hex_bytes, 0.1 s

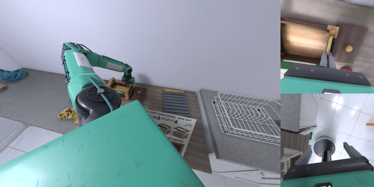R 495 457 -160, 0 100 0, 21 0 -98, 110. L -110 651 669, 0 100 0, 97 0 -25, 5. Base. Head 58 48. Camera 750, 0 74 67, 100 0 0

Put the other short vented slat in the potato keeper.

800800800800800800000801800811800800800FFF800800800800800
